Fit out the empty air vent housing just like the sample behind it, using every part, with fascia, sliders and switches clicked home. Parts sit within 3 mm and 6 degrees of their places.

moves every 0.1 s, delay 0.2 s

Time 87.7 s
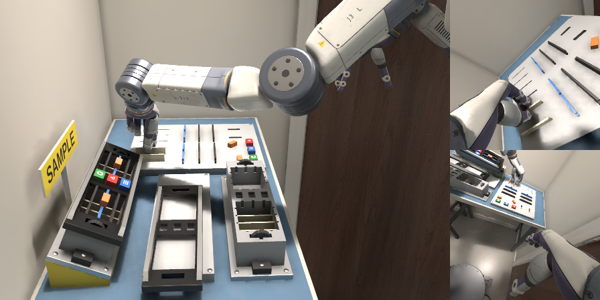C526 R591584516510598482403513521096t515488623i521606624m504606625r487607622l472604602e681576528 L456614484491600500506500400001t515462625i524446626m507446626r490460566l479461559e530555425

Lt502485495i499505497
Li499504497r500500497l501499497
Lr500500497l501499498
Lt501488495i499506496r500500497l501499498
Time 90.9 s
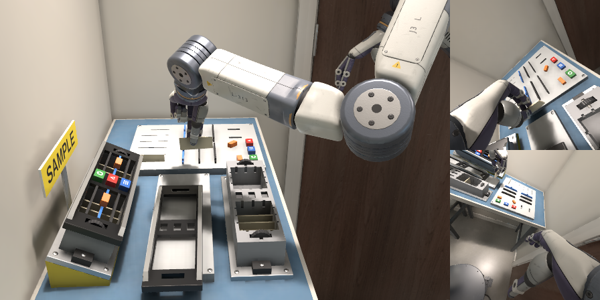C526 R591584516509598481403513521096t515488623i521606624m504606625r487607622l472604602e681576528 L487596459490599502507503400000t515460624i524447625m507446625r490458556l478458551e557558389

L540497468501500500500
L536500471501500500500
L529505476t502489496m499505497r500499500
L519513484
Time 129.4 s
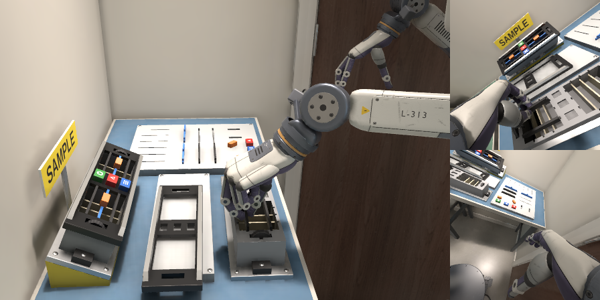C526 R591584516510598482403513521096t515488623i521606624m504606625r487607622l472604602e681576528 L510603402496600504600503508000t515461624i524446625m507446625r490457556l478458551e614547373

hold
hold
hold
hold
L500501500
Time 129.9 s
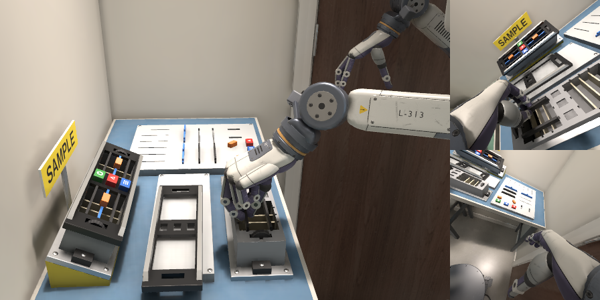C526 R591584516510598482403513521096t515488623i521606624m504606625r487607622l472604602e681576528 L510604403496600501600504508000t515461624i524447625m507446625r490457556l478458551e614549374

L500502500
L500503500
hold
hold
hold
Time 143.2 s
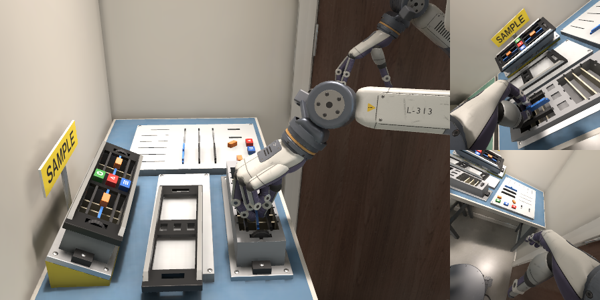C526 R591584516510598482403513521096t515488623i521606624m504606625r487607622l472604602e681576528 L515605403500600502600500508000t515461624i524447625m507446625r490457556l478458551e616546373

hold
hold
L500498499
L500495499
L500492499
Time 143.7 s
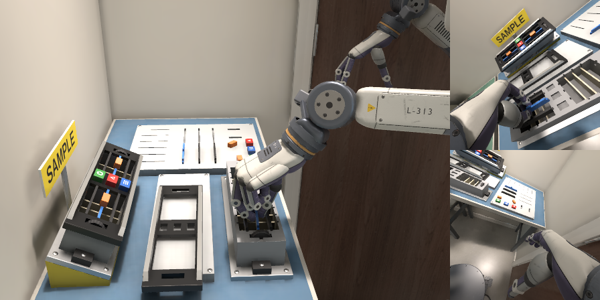C526 R591584516510598482403513521096t515488623i521606624m504606625r487607622l472604602e681576528 L515605403500600502600500508000t515461624i524447625m507446625r490457556l478458551e616546373

L500492499
L500495500
hold
hold
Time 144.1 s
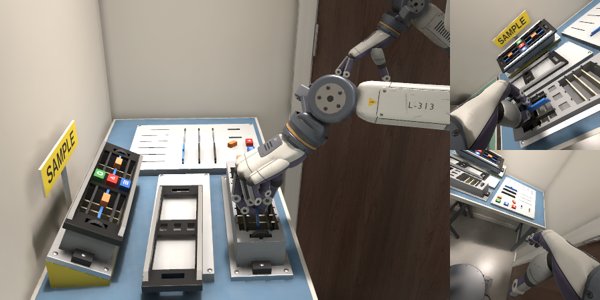C526 R591584516510598482403513521096t515488623i521606624m504606625r487607622l472604602e681576528 L515602403500600502600500508000t515461624i524447625m507445625r490457556l478458551e616545372

hold
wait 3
L501500500501497503500
L502500500501495507500
L502500500501496506500
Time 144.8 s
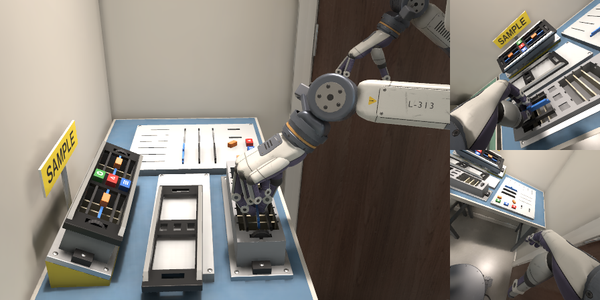C526 R591584516510598482403513521096t515488623i521606624m504606625r487607622l472604602e681576528 L515602403500600502600500508000t515461624i524447625m507446625r490457556l478458551e616545372

L502501500501499503500
L500502500
L500504499501500500500
L499503499
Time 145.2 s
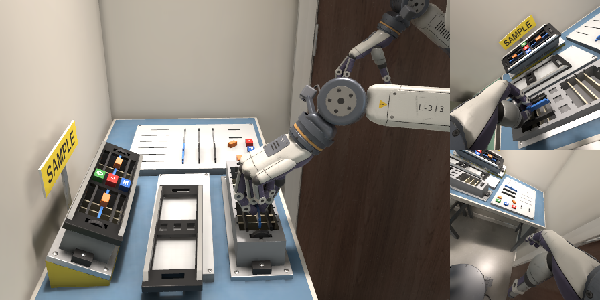C526 R592584516509598482403513521096t515488623i521606624m504606625r487607622l472604602e681576528 L516602403493600503599507513000t515461624i524447625m507446625r490457556l478458551e621547376

L500503498
L500502499499500500500
L500502500497500500500
L500502502496500500500
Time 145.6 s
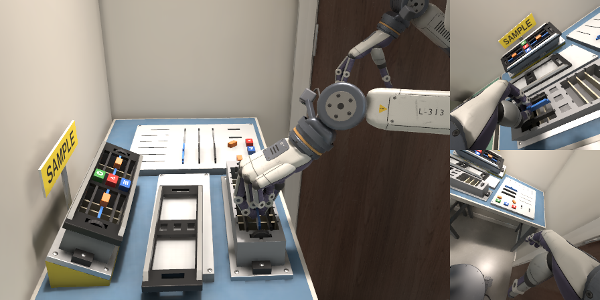C526 R591584516510598482403513521096t515488623i521606624m504606625r487607622l472604602e681576528 L515603403493600504599507513000t515461624i524447625m507446625r490457556l478458551e621547376

L500502502496500500500
L500501501497500500500
hold
hold
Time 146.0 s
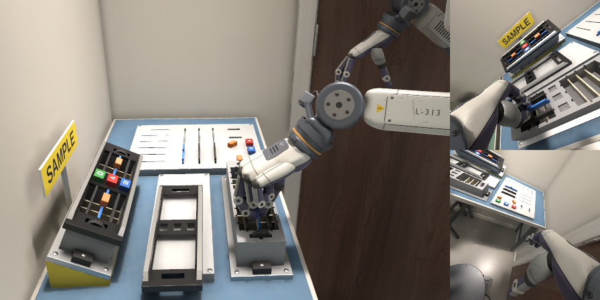C526 R591584516510598482403513521096t515488623i521606624m504606625r487607622l472604602e681576528 L515604403493600499599507513000t515461624i524447625m507446625r490457556l478458551e621549378

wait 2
L500502501
L500504500t502492497i499504498m499505497
Lt501497499i499501499m500502499
Lt500501500i500499500m500499500
Lt500503500i500497500m500496500
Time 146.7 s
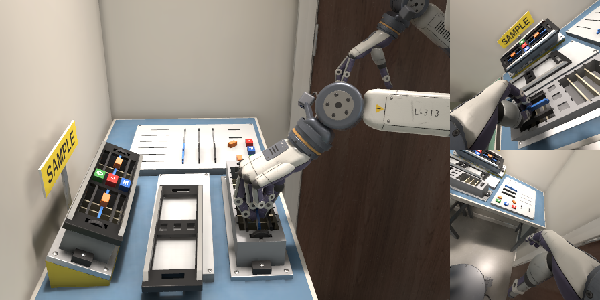C526 R591584516510598482403513521096t515488623i521606624m504606625r487607622l472604602e681576528 L515605403493600499599507512000t515461624i524447625m506446625r490457556l478458551e621550378

Lt500504500i500496500m500496500
hold
Lt500501500
Lm500498501
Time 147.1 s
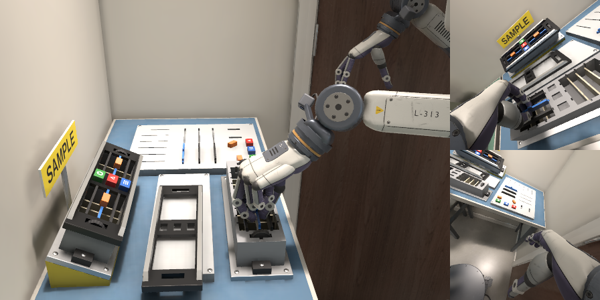C526 R591584516510598482403513521096t515488623i521606624m504606625r487607622l472604602e681576528 L515605403493600499599507512005t515464624i524444625m506443625r490457556l478458551e621550378

Lm500497501
hold
hold
Lm501497501
hold
Lm501497501
Lm500496501
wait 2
L500491501t499502501m500496502
L499481503
L496477512500500499500t500501500i500498500m500499500r500501501l500501501
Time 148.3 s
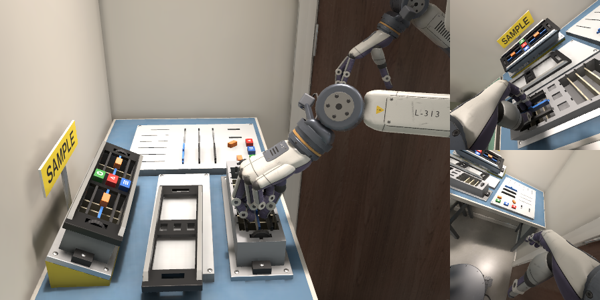C526 R591584516510598482403513521096t515488623i521606624m504606625r487607622l472604602e681576528 L516605403493600498599507512007t515464623i524442625m507441625r490457556l478458551e621550378

L494482523500501499500m500502499r500502504l501502504e483507498
L490491538500501499500t501500500r500501504l500501503e476519507
L488499548500501499500r500501507l501502505e469526514
L485503556500501498500l500500503e459525512
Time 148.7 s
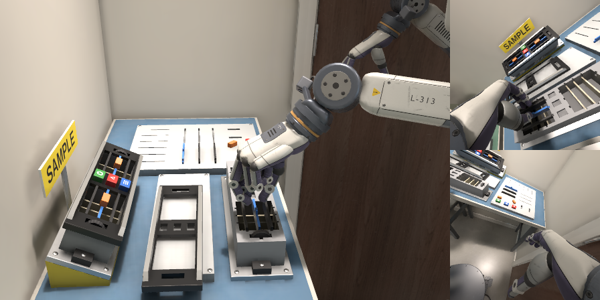C526 R592584516510598482403513521096t515488623i521606624m504606625r487607622l472604602e681576528 L514597407494600499599506512011t514465624i524441625m507438626r490458558l478459552e618550377

L485505558500502498500r500501505l500500503e454524514
L485505558r500500502l500500502e456527523
L485505559501502499500
L485504559501502498500r500500501
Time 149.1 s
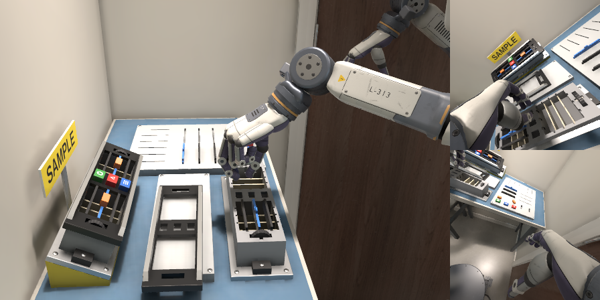C526 R591584516510598482403513521096t515488623i521606624m504606625r487607622l472604602e681576528 L509598428496600499599505510011t515466624i524440625m507440625r490460565l478460557e603560382

L485504559l501500501
L486505558500501498500
L486505558500502499500l501501501e466516543
L486505557500502499500e468512542
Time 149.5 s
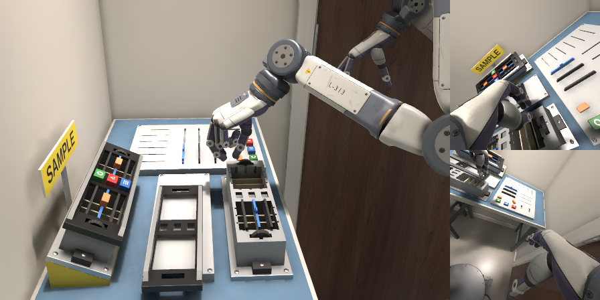C526 R591584516510598482403513521096t515488623i521606624m504606625r487607622l472604602e681576528 L504600451498600500600503508011t515466624i524440625m507440625r490460566l478460559e588571397

L487506551501502499500
L490513541
L493519529501501499500
L497523517
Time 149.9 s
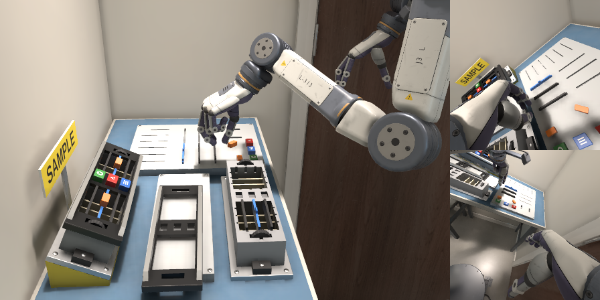C526 R591584516510598482403513521096t515488623i521606624m504606625r487607622l472604602e681576528 L498602474499600499600501506011t515466624i524440625m507440625r490460566l479461559e575576414

L498523507
L500522502
L500518500
L500511500
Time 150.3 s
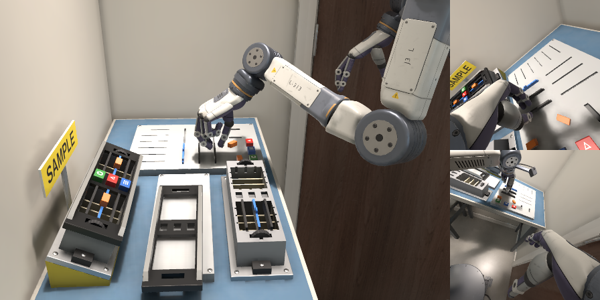C526 R591584516510598482403513521096t515488623i521606624m504606625r487607622l472604602e681576528 L496610482500600500600500505011t515466624i524440625m507440625r490460566l479461560e574578420

hold
hold
Lt500496500i500505500m500505500
hold
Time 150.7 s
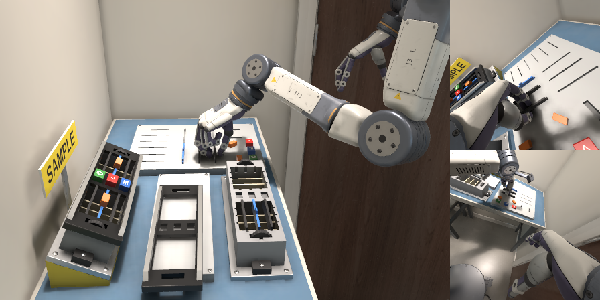C526 R591584516510598482403513521096t515488623i521606624m504606625r487607622l472604602e681576528 L496615482500600500600500505010t515466624i524440625m507440625r490460566l479461560e575578421

Lt500495500i499505500m500505500
Lt500496500i499505500m500505500
Lt500499500m500503500
Lt500495498i499502498m499502498r500500499
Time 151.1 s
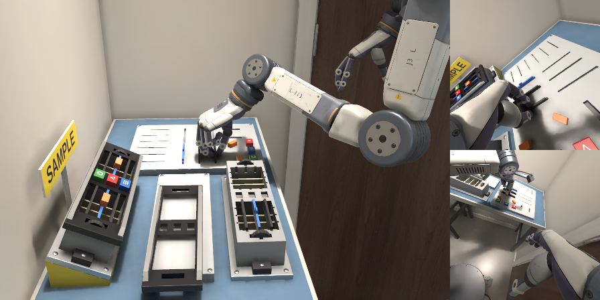C526 R591584516510598482403513521096t515488623i521606624m504606625r487607622l472604602e681576528 L496615482500600500600500505002t515462625i524445626m507445626r490460566l479461560e575578420

Lt501490496i499504497m499504497r500500497l500500498
Lt501486495i499505497m499505497l501500497
Lt501488495r500500497
Lt501489496r500500497l501499497
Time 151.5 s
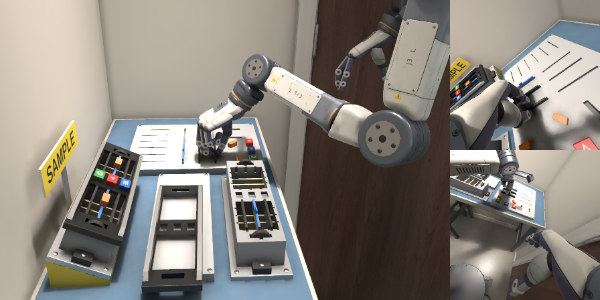C526 R591584516510598482403513521096t515488623i521606624m504606625r487607622l472604602e681576528 L496615482500600500600500505000t515461624i524446625m506446625r490460565l479461558e575578420

Lr500500497
Lr500500497l500500498
Lr500500497l500500498
hold
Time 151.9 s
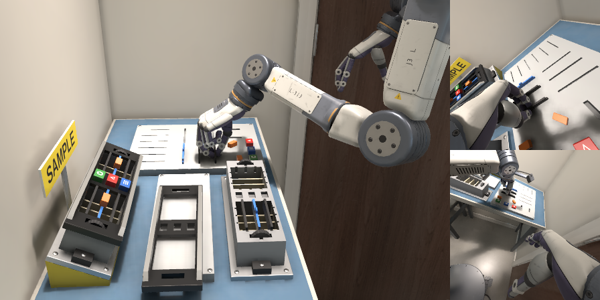C526 R591584516510598482403513521096t515488623i521606624m504606625r487607622l472604602e681576528 L496615482500600500600500505000t515460624i524446625m506446625r490460561l479460555e575578420

L500495500r500499497l500499498
L500486500
L500476500
L501471499m500506497r500499499l500499499e491498499
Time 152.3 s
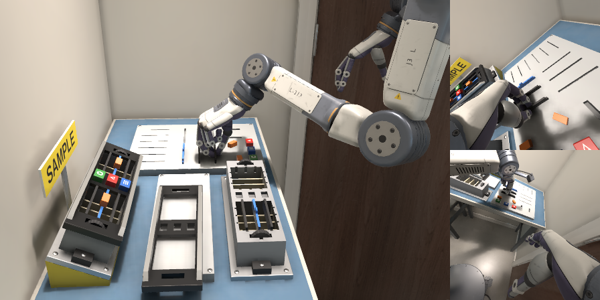C526 R591584516510598482403513521096t515488623i521606624m504606625r487607622l472604602e681576528 L496614482500600500600500505000t515460624i524446625m506446625r490460558l479460553e575578420

L502471496
L505473490
L507479484r499499499
L510486481
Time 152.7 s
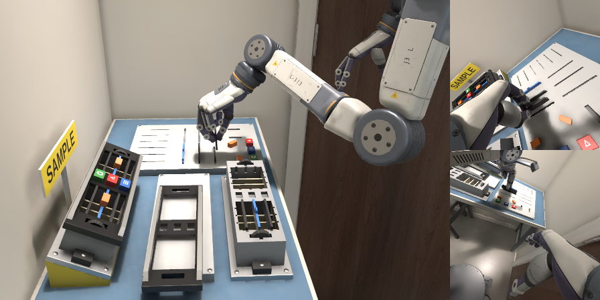C526 R591584516510598482403513521096t515488623i521606624m504606625r487607622l472604602e681576528 L497603481500600500600500505000t515460624i524446625m507446625r490459557l478459551e573577420

L508493484
L505498491
hold
L500501500
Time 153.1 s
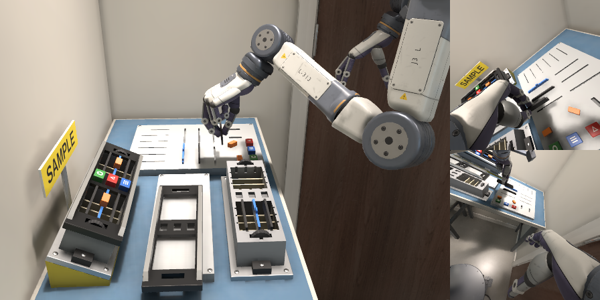C526 R591584516509598482403513521096t515488623i521606624m504606625r487607622l472604602e681576528 L500598475500600500600500505000t515460624i524446625m507446625r490458556l478459551e575577415

hold
L500500498
L504499491
L508499483
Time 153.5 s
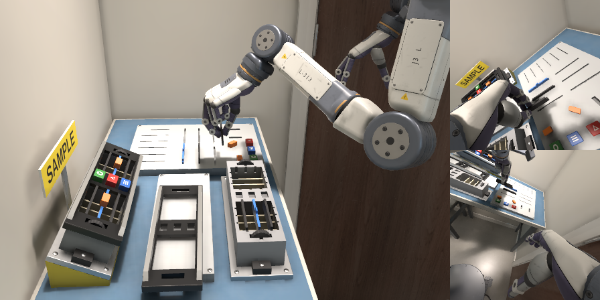C526 R591584516510598482403513521096t515488623i521606624m504606625r487607622l472604602e681576528 L500598474500600500600500505000t515460624i524446625m507446625r490458556l478459551e575576414

L514498474
L517498466e523491468
L521497459e529487462
L522497454499500501500e534483459
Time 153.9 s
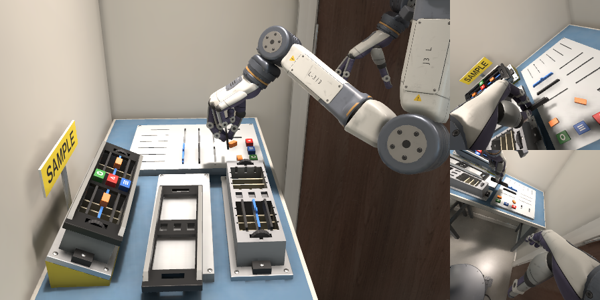C526 R591584516510598481403513521096t515488623i521606624m504606625r487607622l472604602e681576528 L504598467500600500600500505000t515460624i524446625m507446625r490458556l478459551e579576409

L523497452e538479460
L523497453e539475460
L521500459e530469458
L517505467e523469463
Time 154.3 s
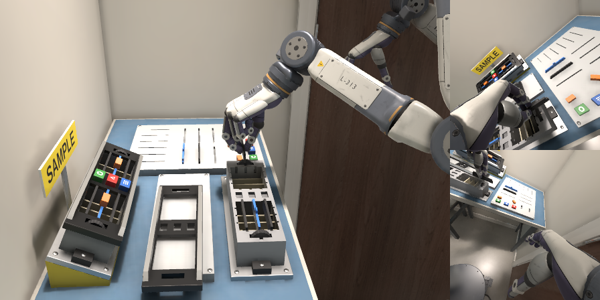C526 R591584516510598481403513521096t515488623i521606624m504606625r487607622l472604602e681576528 L513596448499600500600501505000t515460624i524446625m507446625r490458556l478459551e592569393

L511513478e517478477
L505518488
L502514496
hold
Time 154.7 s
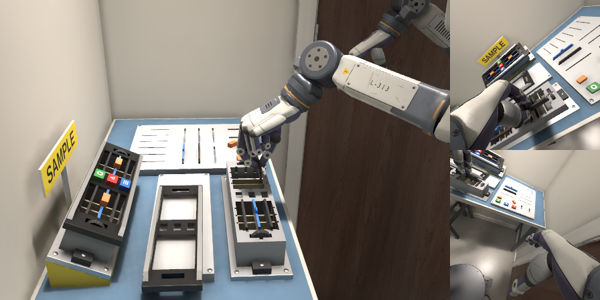C526 R591584516509598482403513521096t515488623i521606624m504606625r487607622l472604602e681576528 L518599437499600500600501505000t515460624i524446625m507446625r490458556l478459551e603558380

hold
hold
hold
hold
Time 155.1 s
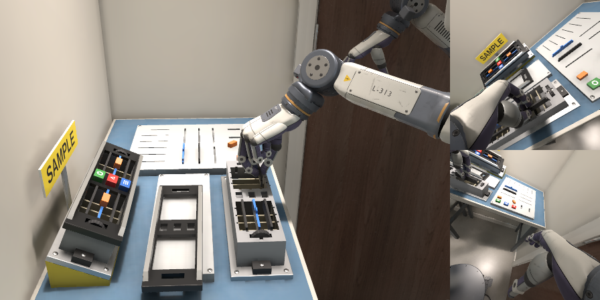C526 R591584516510598482403513521096t515488623i521606624m504606625r487607622l472604602e681576528 L519602436499600500600501505000t515460624i524446625m507446625r490458556l478459551e604558380

hold
L500500500503500502500e504494495
L500500499506500504500e507489491
L501501499505500503500e505489489
L501502499503500502500e500491491
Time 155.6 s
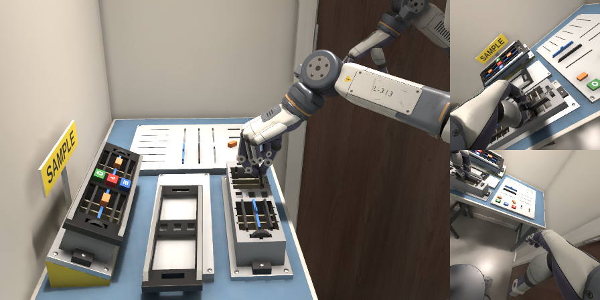C526 R591584516510598482403513521096t515488623i521606624m504606625r487607622l472604602e681576528 L519602436498600502600502505000t515460624i524446625m507446625r490458556l478459551e605557379

L500502500
L499503500501500500500
L500503499
L500502498
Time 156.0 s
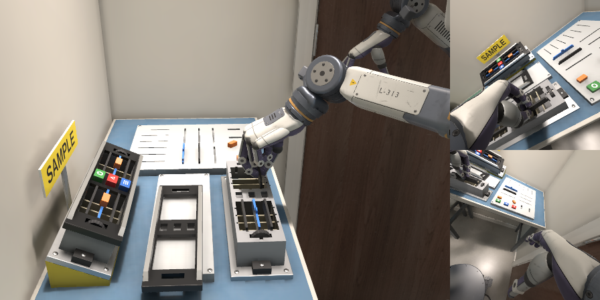C526 R591584516510598482403513521096t515488623i521606624m504606625r487607622l472604602e681576528 L519602436495600506600505505000t515460624i524446625m507446625r490458556l478459551e606553376

L500502498499500500500
L500502500497500500500
L500502501496500500500
L500502502496500500500
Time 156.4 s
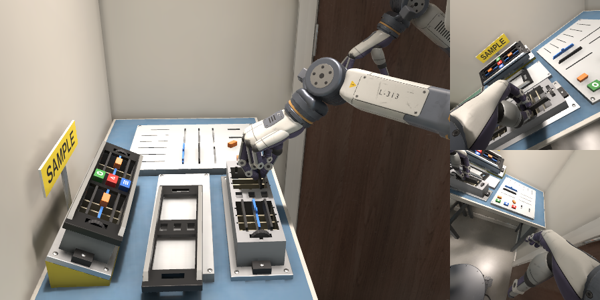C526 R591584516510598482403513521096t515488623i521606624m504606625r487607622l472604602e681576528 L519603436495600506600504505000t515460624i524446625m507446625r490458556l478459551e606553376

L500502501497500500500
hold
L500500500
hold
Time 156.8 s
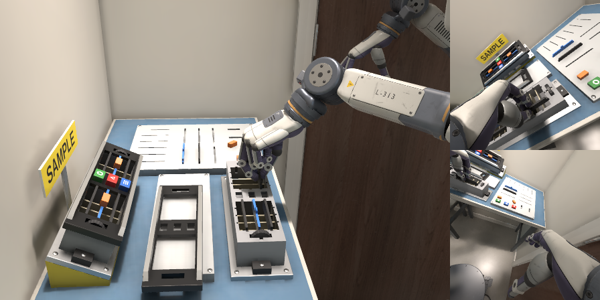C526 R591584516510598482403513521096t515488623i521606624m504606625r487607622l472604602e681576528 L519604436495600501600505505000t515460624i524446625m507446625r490458556l478459551e605555377

hold
L500501500
L500503500t500493498i499504499m499505498r500499500
Lt500498499i500501499m500502499
Lt500501500i500499500m500499500r500501500
Lt500503500i500497500m500496500r500501500
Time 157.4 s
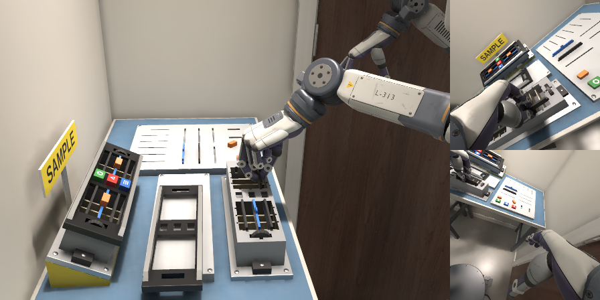C526 R591584516510598482403513521096t515488623i521606624m504606625r487607622l472604602e681576528 L519605436495600501600505505000t515461624i524446625m507446625r490458556l478459551e605555377

Li500497500
Lm500498500
Lt500502500
hold
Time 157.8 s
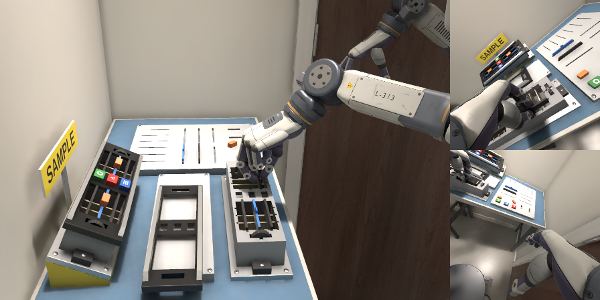C526 R591584516510598482403513521096t515488623i521606624m504606625r487607622l472604602e681576528 L519605436495600501600505505005t515463624i524443625m507442625r490459556l478459551e605555378

Lt500502500
Lt500502500
Lt500503501
hold
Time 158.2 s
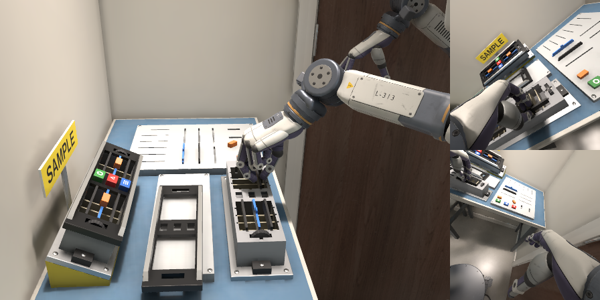C526 R591584516510598482403513521096t515488623i521606624m504606625r487607622l472604602e681576528 L519605436495600501600505505006t515463623i524442625m507442625r490459556l478459551e605555378

hold
L499491502
L497483505t500503501
L490481514t500501500m500498500r500500501l500501501
L483488523500500499500i500499500r500501502l500501504e467516512
L475496535r500501506l500501503
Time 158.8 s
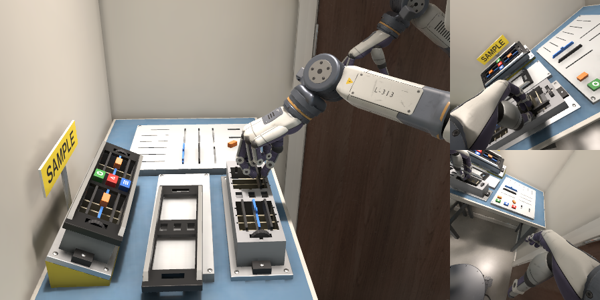C526 R591584516510598482403513521096t515488623i521606624m504606625r487607622l472604602e681576528 L518602437495600501600505505008t515465624i524442625m507442625r490459556l478459551e603556377

L470502541500500498500r500501504l501501506
L467504545r500500503l501501504
L467504547499500499500r500500502l501501504e451521541
L467504548499500499500i500499500r500500502
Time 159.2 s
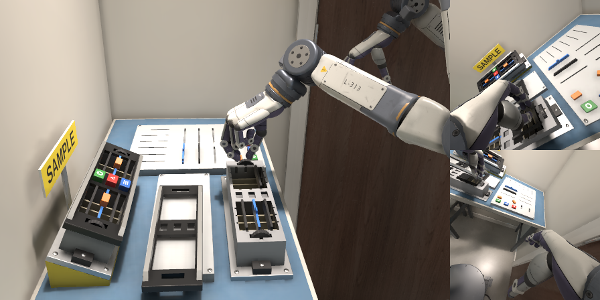C526 R591584516510598482403513521096t515488623i521606624m504606625r487607622l472604602e681576528 L510599449497600501600503505009t515465624i524441625m507440625r490460561l478460555e589564386

L467504546500500499500r500500502
L469505544500500499500r500500502
L472508540500500499500r500500502
L479514530
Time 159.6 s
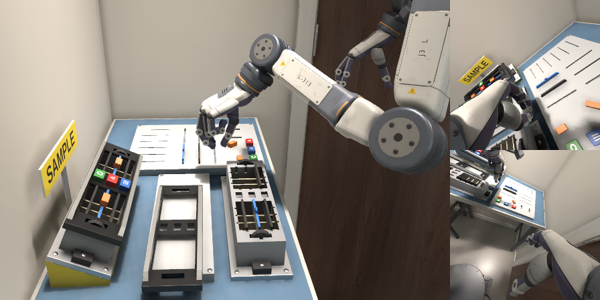C526 R591584516510598482403513521096t515488623i521606624m504606625r487607622l472604602e681576528 L497601467499600500600501505010t515465624i524441625m507440625r490460564l479461559e571571403

L486520520
L493522510
L497522505e500501503
L499520501
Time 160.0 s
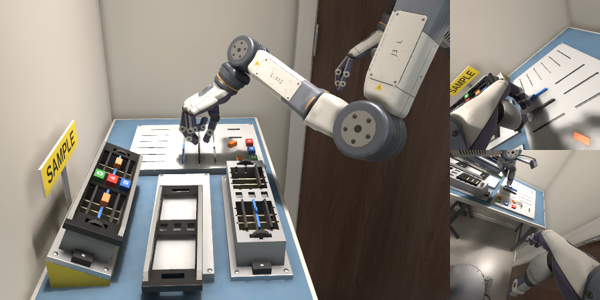C526 R591584516510598482403513521096t515488623i521606624m504606625r487607622l472604602e681576528 L487606480500600500600500506010t515465624i524440625m507440625r490460566l479461559e562573416

L500517500
L500511500
L500504500
Lt500501501
